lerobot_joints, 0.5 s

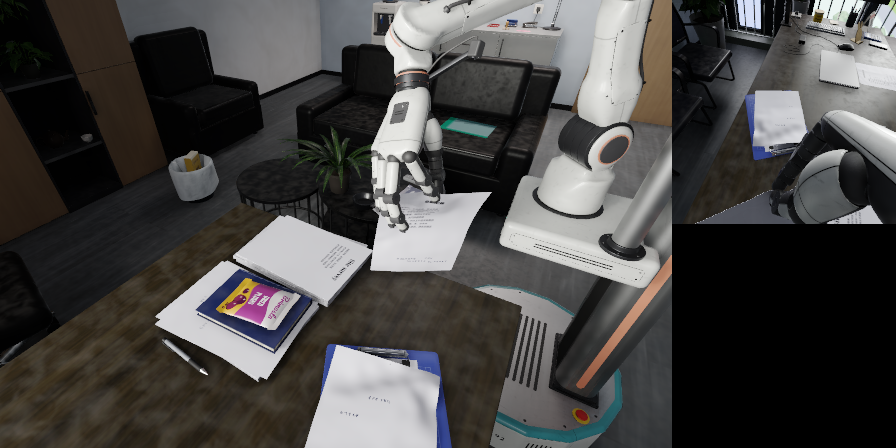R joints -42 8 101 -125 -80 161, 318 416 1049, -42 -17 -89, 13 96 -25, 40, tips 20 56 176, 24 73 178, 6 162 176, -19 160 170, -40 153 142. Torso joints 470. Camera 173 1021 1416, 42 -68 -60, -86 -51 -1
{"j1.pos": -41.6, "j2.pos": 8.3, "j3.pos": 100.7, "j4.pos": -124.6, "j5.pos": -80.2, "j6.pos": 160.9, "grip.pos": 29, "thumb_x.pos": 20.3, "thumb_y.pos": 56.2, "thumb_z.pos": 176.0, "index_x.pos": 23.9, "index_y.pos": 73.1, "index_z.pos": 178.4, "middle_x.pos": 5.5, "middle_y.pos": 161.9, "middle_z.pos": 176.4, "ring_x.pos": -18.5, "ring_y.pos": 160.2, "ring_z.pos": 170.0, "little_x.pos": -40.4, "little_y.pos": 153.3, "little_z.pos": 141.8, "t1.pos": 469.7}

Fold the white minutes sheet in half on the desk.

{"j1.pos": -40.9, "j2.pos": 8.8, "j3.pos": 104.0, "j4.pos": -113.8, "j5.pos": -77.3, "j6.pos": 152.7, "grip.pos": 18, "thumb_x.pos": 25.2, "thumb_y.pos": 91.3, "thumb_z.pos": 160.5, "index_x.pos": 30.6, "index_y.pos": 36.6, "index_z.pos": 160.2, "middle_x.pos": 5.8, "middle_y.pos": 161.2, "middle_z.pos": 176.2, "ring_x.pos": -18.5, "ring_y.pos": 160.2, "ring_z.pos": 170.0, "little_x.pos": -40.1, "little_y.pos": 153.1, "little_z.pos": 142.5, "t1.pos": 469.7}
